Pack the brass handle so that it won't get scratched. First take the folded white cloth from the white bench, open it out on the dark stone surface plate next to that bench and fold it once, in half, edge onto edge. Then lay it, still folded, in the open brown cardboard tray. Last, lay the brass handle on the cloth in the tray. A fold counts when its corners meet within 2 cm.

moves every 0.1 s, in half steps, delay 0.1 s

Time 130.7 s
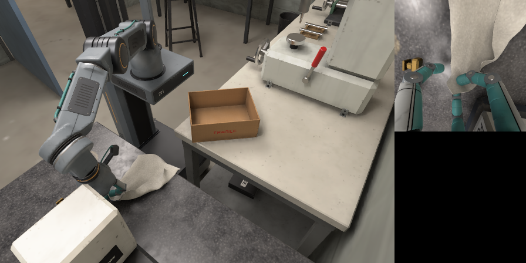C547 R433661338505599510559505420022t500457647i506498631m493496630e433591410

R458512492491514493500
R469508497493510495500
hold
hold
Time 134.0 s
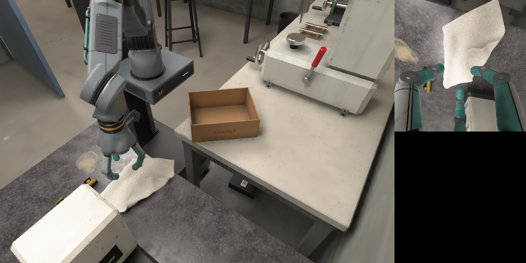C547 R446643354492599490561497421054t500457647i527516647m473515646e442555432

R605494589489490510500
R605494589487488510500
R601494585487490510500
R587494575489490510500
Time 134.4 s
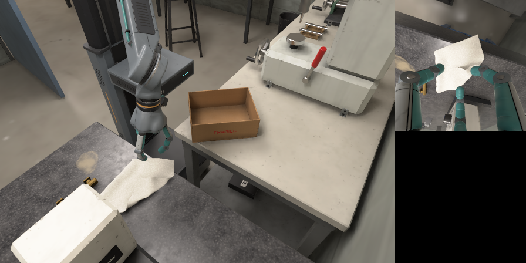C547 R463643368486598483566496425054t500457647i527516647m473515646e452545444

R568496560493492507500
R542496536
hold
hold
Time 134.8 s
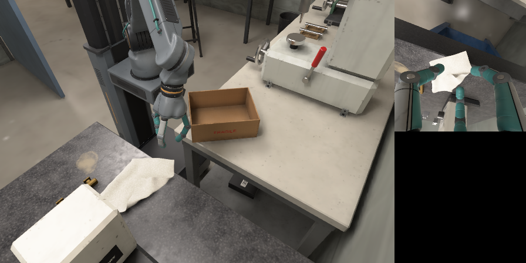C547 R473642377483596478569495428054t500457647i527516647m473515646e458541452

hold
R500498502
hold
R501504504497500505500t500494500i515509500m485509500
R505514505489498510500t500485500i523513500m477514500
R507528509483496519500t500486500m480512500
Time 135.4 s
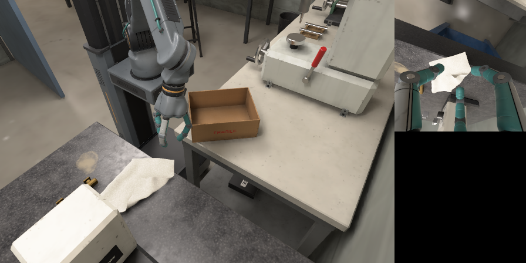C547 R474642377483596478569495428060t500456647i530517647m470517647e458541453

R512536512478492526500
R514542514474492528500
R516544514472490531500
R516544514470490531500
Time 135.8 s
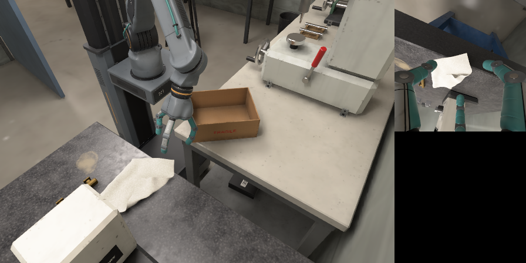C547 R475647378472590467572497431099t500442647i549528647m451529647e463542454

R516544514470490531500
R514544512470492529500
R511544508472492527500
R509542505472494525500
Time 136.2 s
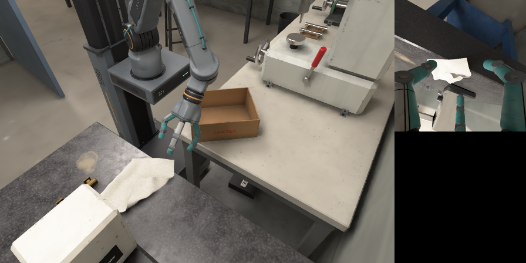C547 R477655380459578452576499435100t500442647i550529647m450529647e473546453

R507542503473496524500
R504540501475498522500
R502540500477498520500
R497538496477498518500
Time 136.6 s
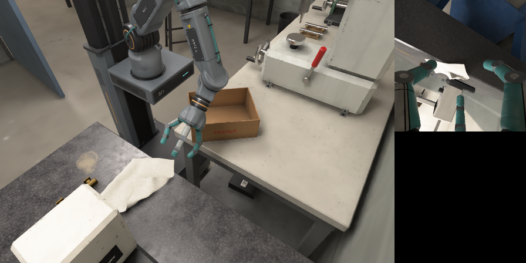C547 R478661380451563440577500437100t500442647i550529647m450529647e482554449

R493536493478500516500
R488530488482500513500
R480528479483500511500
R473528470481500511500
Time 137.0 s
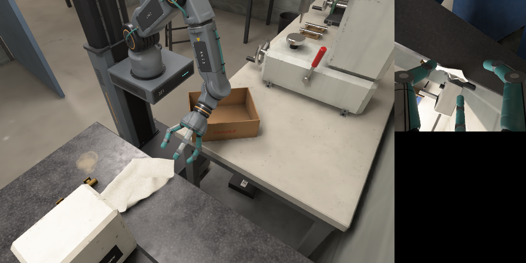C547 R478666380447555435578501437100t500442647i550529647m450529647e488560446

R468524467
R471520472
hold
R487514494
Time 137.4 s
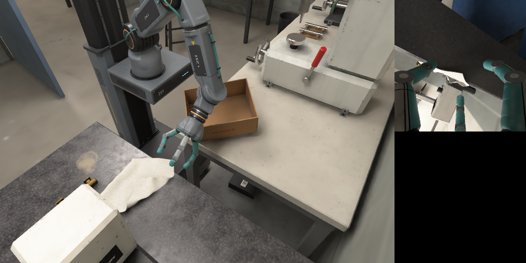C547 R474667375448557437578502438100t500442647i550529647m450529647e485561443

hold
hold
hold
Ri491495500m509494500
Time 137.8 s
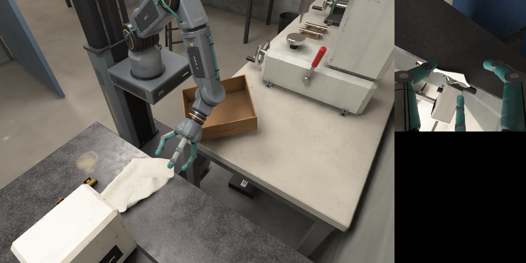C547 R473668374448557436578502438100t500442647i550529647m450529647e484562442

Ri487493501m513492501
Ri491495502m509495502
Ri484491498m516491498
Ri485491497m515491497
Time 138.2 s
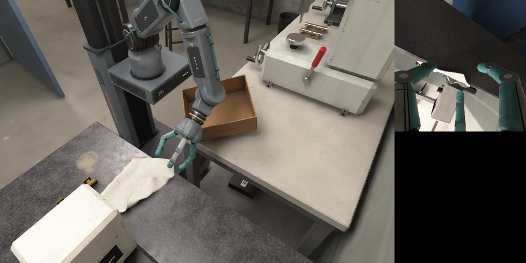C547 R473668374448557436578502438083t500442647i539523648m461523648e484562442

Ri485491497m515491497
Ri485492495m515492495
Ri486492494m514492494
Ri486492493m514492493
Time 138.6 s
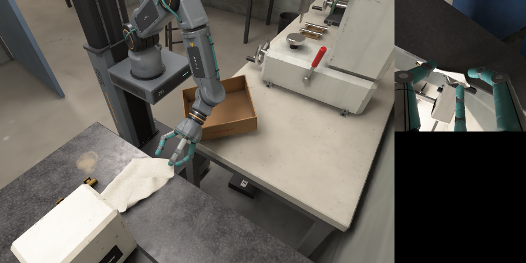C547 R473668374448557436578502438053t500442647i520511643m481511643e484562442

Ri487492492m513492492
Ri487493491m513493491
Ri488493491m512493491
Ri488494490m512494490
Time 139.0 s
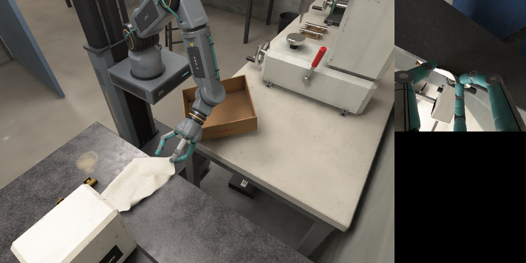C547 R473668374448557436578502438033t500442647i507502635m492503635e484562442

Ri487496490m512495490
R492510503476502514500i487497490m513496490
R490498504472502517500i487498490m513497490
R488484502469502519500i487498490m513497490
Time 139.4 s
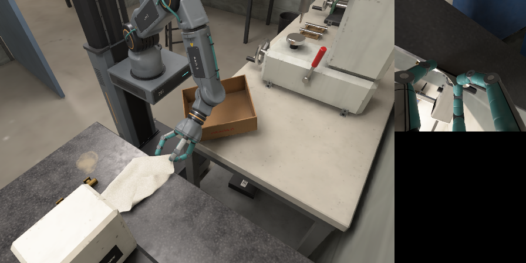C547 R473667374448556436578502438032t500442647i506498632m493499633e484562442

R486470500467502519500i487498490m513498490
R483460497470502517500i487499490m513498490
R481450493479502509500
R478442489492500499500
